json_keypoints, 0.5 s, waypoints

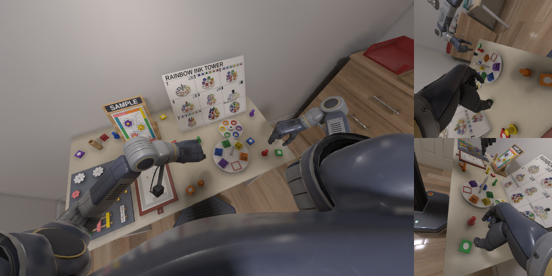R 300 -420 86, -17 10 -98, 38 92 3, 31, tips 15 15 124, 15 79 125, 6 44 74, -10 40 66, -22 39 60. L 315 -23 148, 38 -9 -92, 20 98 -2, 30, tips 15 -16 124, 15 -78 125, 6 -44 74, -10 -40 66, -21 -39 60. Base. Head -15 60. Camera 96 -19 661, 48 -13 -87, -26 -96 0
{"right": {"points": [320.2, -432.3, 203.4, 290.6, -443.5, 84.9, 310.1, -396.6, 86.5], "thumb": [14.8, 15.3, 124.1], "index": [15.1, 78.6, 125.2], "middle": [6.2, 43.7, 74.2], "ring": [-10.0, 40.0, 66.1], "little": [-21.6, 39.3, 59.7]}, "left": {"points": [269.5, -12.2, 258.9, 319.5, 1.5, 147.8, 309.6, -47.7, 148.6], "thumb": [15.0, -15.5, 124.4], "index": [15.4, -77.7, 125.2], "middle": [6.4, -43.7, 73.8], "ring": [-9.8, -40.1, 65.8], "little": [-21.5, -39.4, 59.5]}, "base": [0.0, 0.0, 0.000], "head": [-0.268, 1.047]}

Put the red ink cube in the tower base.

{"right": {"points": [298.5, -467.3, 159.8, 268.3, -480.5, 41.7, 284.4, -432.6, 43.0], "thumb": [14.7, 15.4, 124.1], "index": [15.5, 78.3, 125.4], "middle": [6.2, 43.7, 73.5], "ring": [-10.1, 40.2, 65.3], "little": [-21.2, 39.3, 59.8]}, "left": {"points": [324.7, 95.6, 264.6, 359.9, 120.7, 149.8, 362.1, 70.2, 150.6], "thumb": [15.0, -15.6, 124.4], "middle": [6.4, -43.6, 73.4], "ring": [-9.8, -40.0, 65.8], "little": [-21.3, -39.3, 59.1]}, "base": [-0.6, -0.3, 0.000], "head": [-0.267, 1.046]}
